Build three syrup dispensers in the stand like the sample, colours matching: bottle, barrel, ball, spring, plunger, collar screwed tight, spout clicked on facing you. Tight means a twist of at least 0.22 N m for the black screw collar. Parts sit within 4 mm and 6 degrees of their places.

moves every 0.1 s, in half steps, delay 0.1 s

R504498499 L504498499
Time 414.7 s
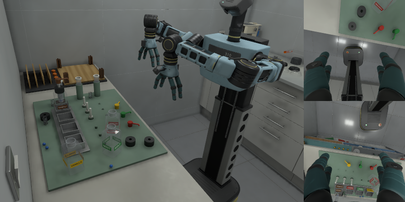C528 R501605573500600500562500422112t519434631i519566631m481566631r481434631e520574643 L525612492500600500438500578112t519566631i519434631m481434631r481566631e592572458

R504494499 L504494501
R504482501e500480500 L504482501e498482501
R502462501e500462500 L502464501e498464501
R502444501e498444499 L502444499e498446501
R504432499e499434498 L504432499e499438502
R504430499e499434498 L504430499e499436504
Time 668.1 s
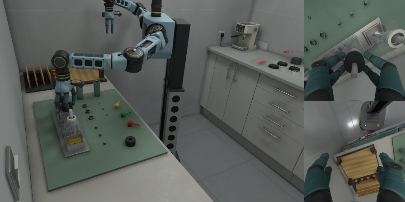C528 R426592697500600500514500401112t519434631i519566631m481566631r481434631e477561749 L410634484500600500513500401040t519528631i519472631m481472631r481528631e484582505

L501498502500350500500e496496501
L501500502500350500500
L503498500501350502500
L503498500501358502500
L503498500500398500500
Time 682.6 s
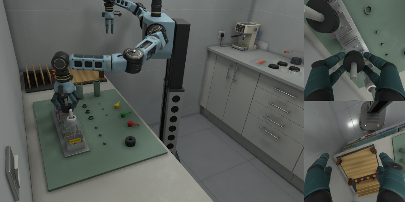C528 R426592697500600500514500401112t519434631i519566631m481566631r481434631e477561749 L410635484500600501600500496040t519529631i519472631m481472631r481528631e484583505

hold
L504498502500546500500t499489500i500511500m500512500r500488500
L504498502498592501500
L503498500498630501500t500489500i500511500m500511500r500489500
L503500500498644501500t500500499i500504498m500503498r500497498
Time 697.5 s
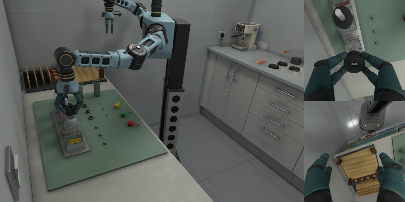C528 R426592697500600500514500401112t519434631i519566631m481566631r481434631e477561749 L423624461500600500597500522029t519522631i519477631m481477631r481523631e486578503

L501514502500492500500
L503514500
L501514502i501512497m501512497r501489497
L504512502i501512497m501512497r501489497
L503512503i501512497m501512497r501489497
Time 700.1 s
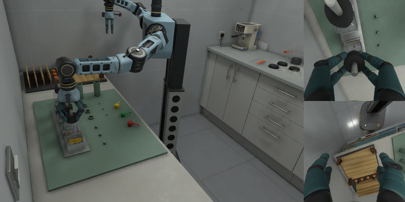C528 R426592697500600500514500401112t519434631i519566631m481566631r481434631e477561749 L422633461500600500599500513029t518523631i519477631m481477631r481523631e486580504

L503500500500642500500i502509498m502509498r502492498
L503500500500648500500t500493498i502510497m502510497r502491497
L503498503500648500500t500492498i502511497m501512497r502489497
L503500503500650500500i502512497m501512497r502489497
L503500503500650500500i502512496m502512496r502489497
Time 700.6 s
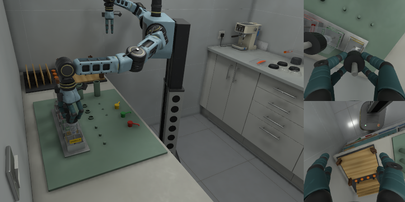C528 R426592697500600500514500401112t519434631i519566631m481566631r481434631e477561749 L422633461500600500566500425029t519522631i519477631m481477631r481523630e486580504

L503500503500650500500i502512496m502512496r502489497
L501498502500650500500i502512497m502512497r502489497
L501498502500650500500i502512497m502512497r502489497
L501500502500650500500i502512497m502512497r502489497
L504500502500650500500i502512497m502512497r502489497
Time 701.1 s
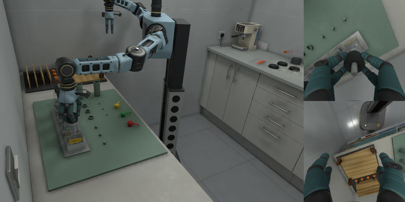C528 R426592697500600500514500401112t519434631i519566631m481566631r481434631e477561749 L422633461500600500468501405029t519522631i519477631m481477631r481523630e486579504

L504498502501650502500i502512496m502512496r502489497
L504500502501650502500i502512496m502512496r502489497
L501500502501650502500i502512496m502512496r502489497
L501500502498648501500i502512497m502512497r502489497
L503500503498648501500i502512497m502512497r502489497
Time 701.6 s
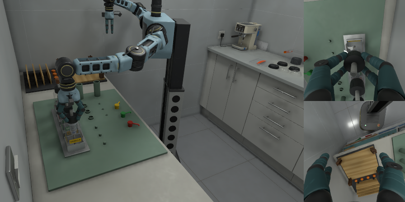C528 R426592697500600500514500401112t519434631i519566631m481566631r481434631e477561749 L422633461500600501402500480028t519522631i519477631m481477630r481523630e486579504

L504500502500650500500i502512497m502512497r502489497
L504500502500650500500i502512496m502512496r502489497
L504500502500650500500i502512496m502512496r502489497
L503500500500650500500i502512496m502512496r502489497
L503500500500650500500i502512497m502512497r502489497
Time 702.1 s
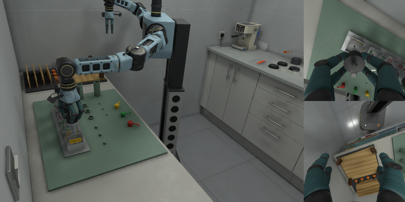C528 R426592697500600500514500401112t519434631i519566631m481566631r481434631e477561749 L422633461500600500433500574028t519522631i519477631m481477631r481523630e487578503

L503500500500650500500i502512497m502512497r502489497
L504500502500648500500i502512497m502511497r502489497
L504500502500648500500i502512496m502512496r502489497
L503500500500650500500i502512496m502512496r502489497
L501500502500640500500i502512496m502512496r502489497
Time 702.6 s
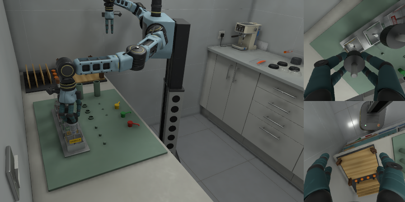C528 R426592697500600500514500401112t519434631i519566631m481566631r481434631e477561749 L423634461500600500530500595028t519522631i519477631m481477631r481523630e487578503

L501500502500600500500i502512497m502511497r502489497
Li502512497m502512497r502489497
Li502512497m502512497r502489497
Li502512497m502512497r502489497
Li502512497m502512496r502489497
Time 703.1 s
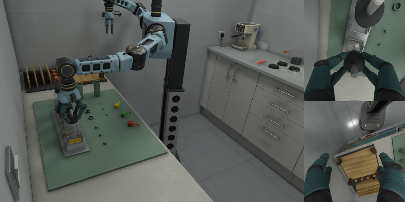C528 R426592697500600500514500401112t519434631i519566631m481566631r481434631e477561749 L422634461500600500575500566029t519522631i519477631m481477631r481523630e487578503

Li502511497m502511496r502489497
L504500502500472500500t500496499i501505499m501505499r501495499
L504500502500426500500t500501500i500499500m500499500r500501500
L504500502501386502500t500503500i500498500m500498500r500503500
L503500500501362502500t500504500i500496500m500496500r500505500
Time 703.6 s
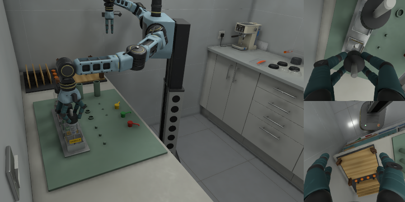C528 R426592697500600500514500401112t519434631i519566631m481566631r481434631e477561749 L423634461500600500551500586032t519524631i519475631m481475631r481524631e487578503

L503500500501354502500t500503500
L501498502500352500500
L501496502500352500500r500501500
L503496503500352500500r500499500
L503498503500350500500t500501500r500500501
